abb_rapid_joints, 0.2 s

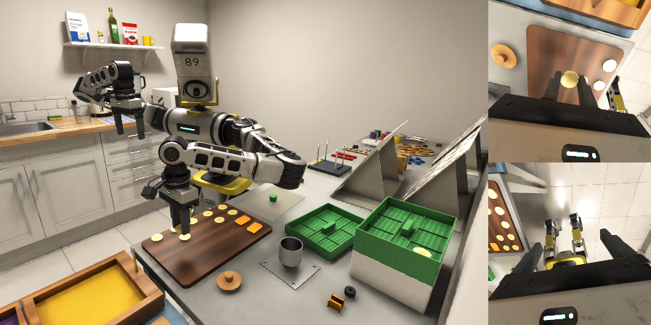R joints 122 38 -78 119 -52 103 -91, 281 -111 262, 0 0 -100, 0 -100 0, 110. L joints 78 58 -67 111 -93 104 41, 415 260 92, 1 1 -100, -18 -98 -1, 32. Torso joints 358. Base. Camera 809 716 486, -78 -51 -35, -55 83 0
T_ROB_R: MoveAbsJ [121.6,37.7,-78.3,119.2,-52.1,102.8,-91.3], vmax, fine, tool0;
T_ROB_R: g_MoveTo 110.0;
T_ROB_L: MoveAbsJ [77.6,57.6,-67.0,110.6,-92.7,104.1,40.8], vmax, fine, tool0;
T_ROB_L: g_MoveTo 31.5;
Set_torso [357.7];
Set_base [0.0,0.0,0.0];

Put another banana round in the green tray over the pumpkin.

T_ROB_L: MoveAbsJ [78.3,65.0,-64.8,113.1,-90.0,106.0,36.5], vmax, fine, tool0;
T_ROB_L: g_MoveTo 27.1;
